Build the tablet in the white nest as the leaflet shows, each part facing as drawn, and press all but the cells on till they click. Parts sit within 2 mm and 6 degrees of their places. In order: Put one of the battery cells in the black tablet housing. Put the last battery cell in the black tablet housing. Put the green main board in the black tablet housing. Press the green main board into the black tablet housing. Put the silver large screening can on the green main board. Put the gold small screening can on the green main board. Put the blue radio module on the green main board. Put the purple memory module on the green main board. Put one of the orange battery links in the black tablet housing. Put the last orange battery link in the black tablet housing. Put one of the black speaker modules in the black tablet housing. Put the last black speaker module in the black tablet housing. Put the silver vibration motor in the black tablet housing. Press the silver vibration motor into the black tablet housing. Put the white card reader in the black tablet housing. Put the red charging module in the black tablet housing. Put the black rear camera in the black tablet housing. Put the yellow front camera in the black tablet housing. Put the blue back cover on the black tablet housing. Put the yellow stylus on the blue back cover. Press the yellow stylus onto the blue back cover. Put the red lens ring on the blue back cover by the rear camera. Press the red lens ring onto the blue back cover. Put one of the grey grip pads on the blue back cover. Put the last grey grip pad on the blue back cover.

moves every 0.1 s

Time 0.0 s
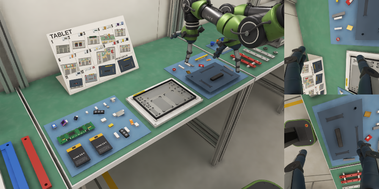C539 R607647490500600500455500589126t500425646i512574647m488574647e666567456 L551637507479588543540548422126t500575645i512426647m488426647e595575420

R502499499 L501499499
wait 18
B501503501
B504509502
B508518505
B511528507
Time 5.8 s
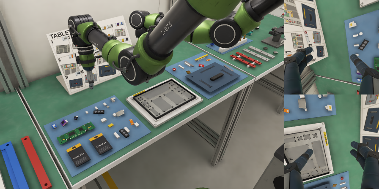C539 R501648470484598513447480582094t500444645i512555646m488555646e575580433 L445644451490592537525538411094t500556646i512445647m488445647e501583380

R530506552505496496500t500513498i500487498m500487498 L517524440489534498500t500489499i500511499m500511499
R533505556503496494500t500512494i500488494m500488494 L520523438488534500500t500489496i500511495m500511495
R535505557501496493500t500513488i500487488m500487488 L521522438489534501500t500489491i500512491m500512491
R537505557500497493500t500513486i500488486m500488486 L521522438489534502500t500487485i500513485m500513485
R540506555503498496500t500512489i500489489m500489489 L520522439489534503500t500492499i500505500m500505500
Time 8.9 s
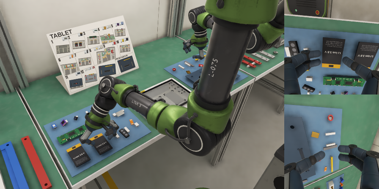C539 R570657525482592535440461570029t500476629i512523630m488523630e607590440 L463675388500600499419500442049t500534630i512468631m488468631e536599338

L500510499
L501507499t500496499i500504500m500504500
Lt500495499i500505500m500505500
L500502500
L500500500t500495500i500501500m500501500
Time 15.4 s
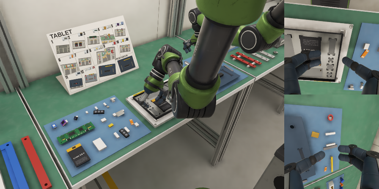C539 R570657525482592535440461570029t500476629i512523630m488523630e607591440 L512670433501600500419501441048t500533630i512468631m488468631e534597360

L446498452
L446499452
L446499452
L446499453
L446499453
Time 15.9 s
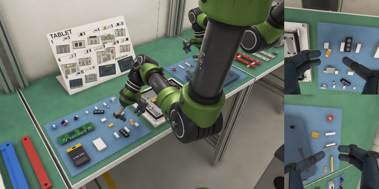C539 R570657525482592535440461570029t500476629i512523630m488523630e607591440 L489669413501600500419501441048t500533630i512468631m488468631e533599345

L446500453
L446499452
L446499452
L445499453
L445500453
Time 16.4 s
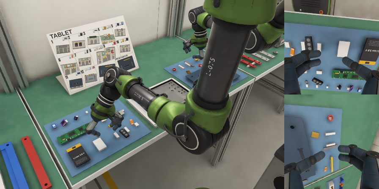C539 R570657525482592535440461570029t500476629i512523630m488523630e607590440 L465669393501600501419501441048t500533630i512468631m488468631e535599339

L447500454
L451500457
L457501463
L466503470
L476505479
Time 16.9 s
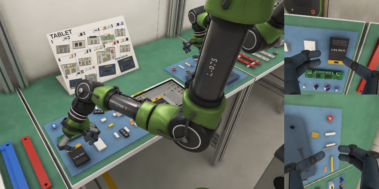C539 R570657525482592535440461570029t500476629i512523630m488523630e607590440 L446670377501600501419501441048t500533630i512468631m488468631e532599341

L487507489
L495507495
hold
hold
hold
L500506501499499500500
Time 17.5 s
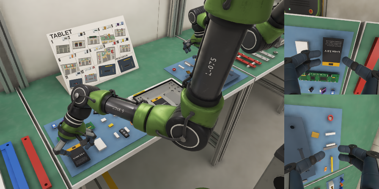C539 R570657525482592535440461570029t500476629i512523630m488523630e607591440 L444672375500600500419500441048t500533630i512468631m488468631e531599341

L500512501
L500515501
L500513500
L501510500
L501507499t500496500i500504500m500504500
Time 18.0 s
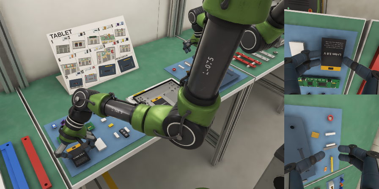C539 R570657525482592535440461570029t500476629i512523630m488523630e607591440 L444677376500600499420500440048t500533630i512468631m488468631e529599343

Li500505500m500505500
hold
L501501499t500494499i500500499m500500499
hold
Lt500498499i500502499m500502499
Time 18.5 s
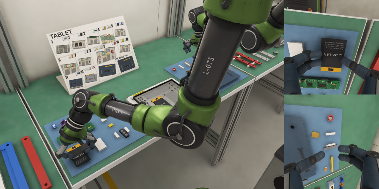C539 R570657525482592535440461570029t500476629i512523630m488523630e607590440 L444678376500600499420499440042t500529630i512470631m488469631e529599343

Lt500497498i500506499m500506499
hold
hold
L501496499i500504499m500504499
L502491500
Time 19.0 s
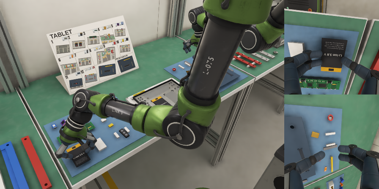C539 R570657525482592535440461570029t500476629i512523630m488523630e607590440 L444678376500600499420500440042t500530629i512471631m488471631e529599343

L510483507
L521477517
L535479528
L545485537
L552492541
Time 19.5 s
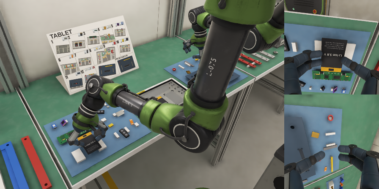C539 R570657525482592535440461570029t500476629i512523630m488523630e607591440 L456670386500600499420499440042t500530629i512471631m488471631e533599340

L553496543
L554499543
L554500544
L554500544
L554500544
